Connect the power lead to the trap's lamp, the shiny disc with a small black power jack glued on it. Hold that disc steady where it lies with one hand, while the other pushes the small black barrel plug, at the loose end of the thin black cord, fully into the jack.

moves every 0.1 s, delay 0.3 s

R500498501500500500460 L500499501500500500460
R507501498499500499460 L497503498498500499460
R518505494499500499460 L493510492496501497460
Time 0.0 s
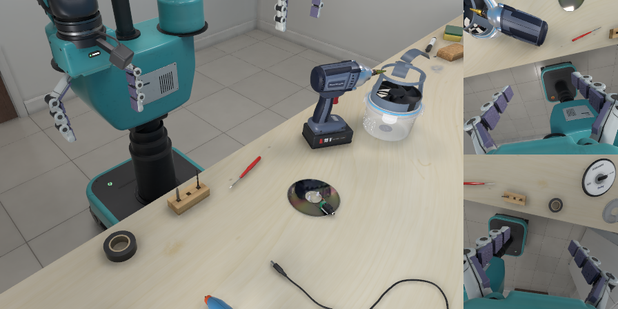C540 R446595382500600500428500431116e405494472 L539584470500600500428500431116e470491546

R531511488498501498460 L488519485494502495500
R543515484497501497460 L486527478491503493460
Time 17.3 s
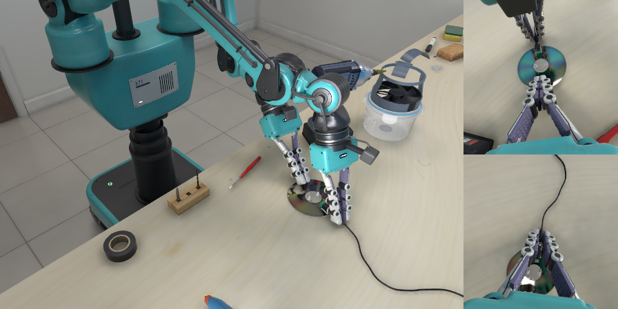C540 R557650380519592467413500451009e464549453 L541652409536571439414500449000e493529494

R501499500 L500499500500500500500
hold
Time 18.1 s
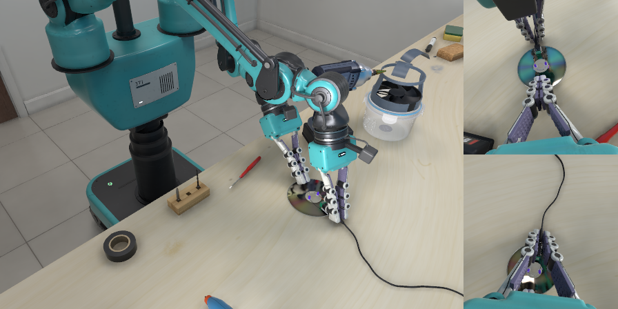C540 R556650382518593467413500451009e464548453 L541652410536571439414500449000e493529495

R500499499
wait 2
R500499500500500499517
hold
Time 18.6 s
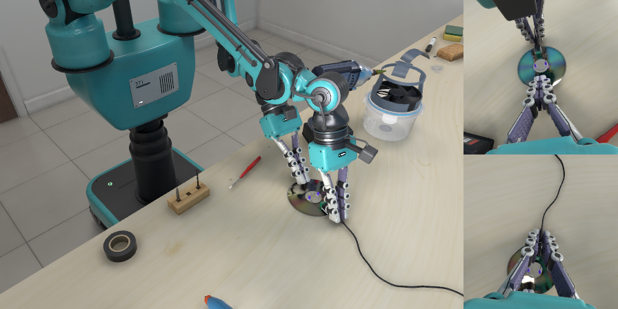C540 R556650381518593467413500451009e464548453 L541652409536571439414500449000e493529495

hold
hold
hold
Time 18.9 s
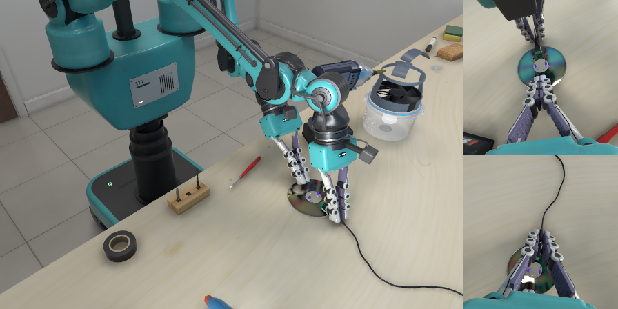C540 R556650381518593468413500451009e464548453 L541652409536571439414500449000e493529494

hold
R498496501 L500497501
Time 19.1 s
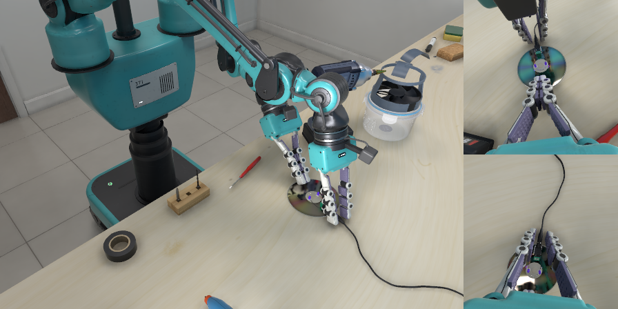C540 R556651381519593468413500451026e464548453 L541652409536571439414500449000e493529495

R497491502 L499491501
R495483502 L498482503
R492474504 L496471506
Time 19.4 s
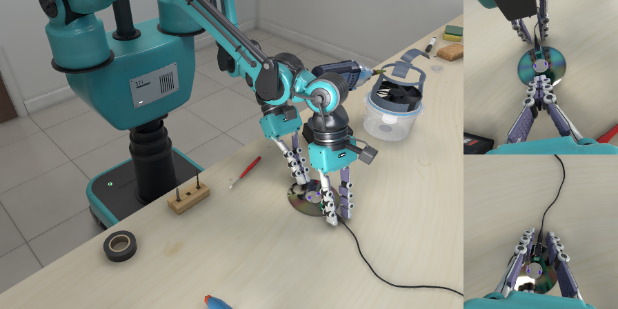C540 R556651381519593468413501451026e464548453 L541652409536571439414500449000e493529495

R488466504500500500524 L493464512500500500540
R483460505 L489458519500500500540
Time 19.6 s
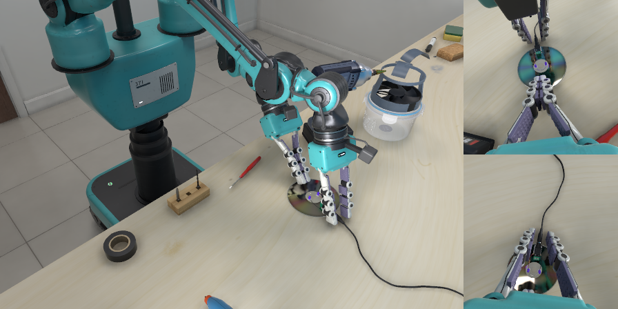C540 R556650381519593468413501451026e464547453 L541651409536571439414500449000e493528495

R477458504 L485457526499500500540
R473458503 L482458531499500499538
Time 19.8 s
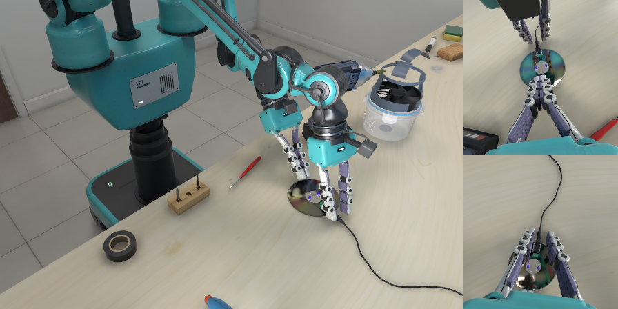C540 R555646382519593468413501451026e462543454 L541647410536571439414500449000e491524497

R472462502 L482464532
R475468501 L483472529
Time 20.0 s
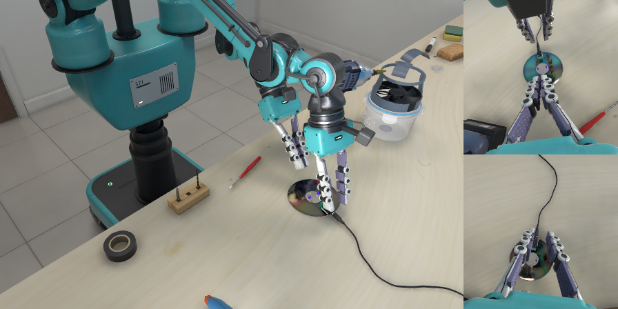C540 R552639383519593468413501451028e460537455 L539640413536571440414500449012e489518502

R482478501 L488482522500500500500
R490489500 L493490512
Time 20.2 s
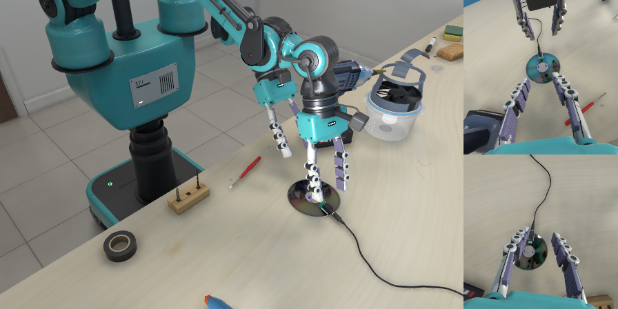C540 R548632383519593468413501451050e456530457 L536632418536571439414500449050e485511508

hold
hold
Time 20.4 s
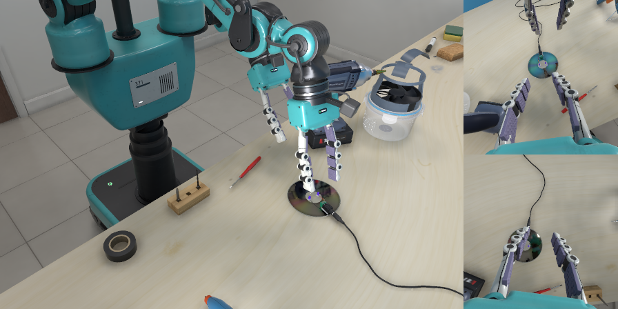C540 R543626383519593468413501451050e452524458 L533626424536571439414500449050e482506514

hold
hold
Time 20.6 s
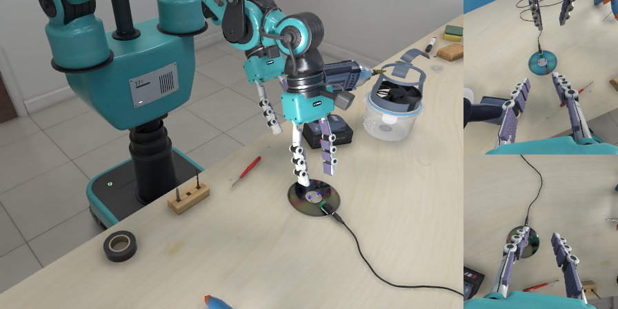C540 R541623384519593468413501451050e450522459 L531624427536571439414500449050e481504516

hold
R499498501
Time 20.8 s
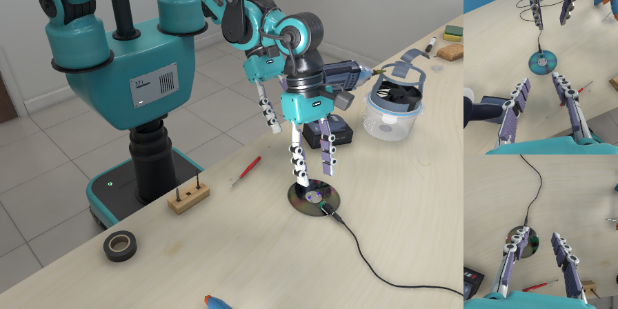C540 R541623383519593468413501451050e450522459 L531624427536571439414500449050e481504517

R499497502 L499498500
hold
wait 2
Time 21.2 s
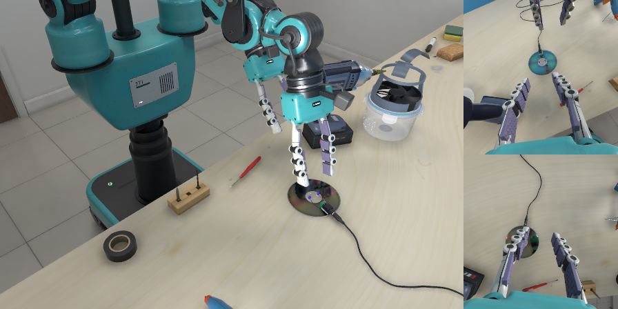C540 R541623383519593468413500451050e450521459 L531624427536571439414500449050e481504517

hold
hold
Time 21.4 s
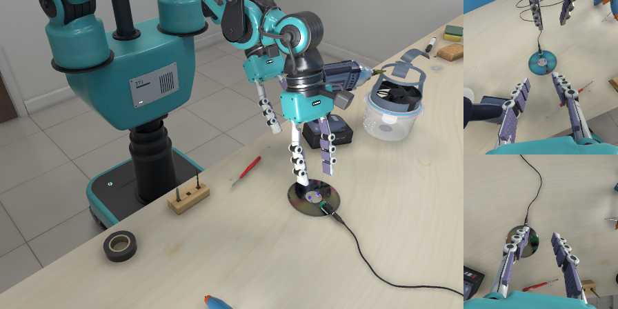C540 R540623384519593468413500451050e450521459 L531624427536571439414500449050e481503517

hold
hold
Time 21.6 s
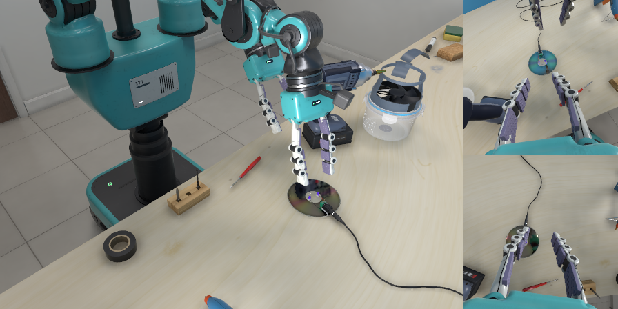C540 R541623384519593468413500451050e450521459 L531624427536571439414500449050e481503517

hold
hold
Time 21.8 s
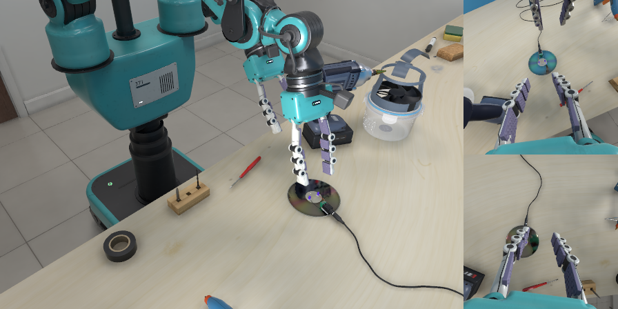C540 R541623384519593468413500451050e450521459 L531624427536571439414500449050e481503517

hold
hold
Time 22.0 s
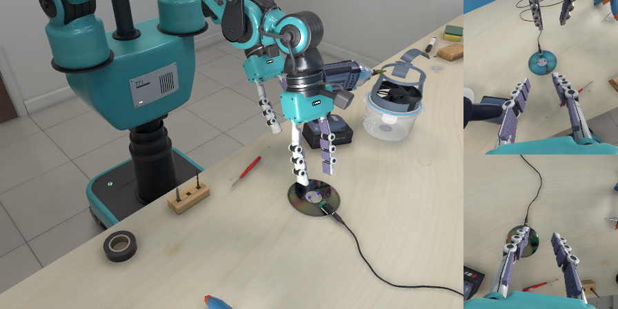C540 R541623384519593468413500451050e450521459 L531624427536571439414500449050e481503517

done
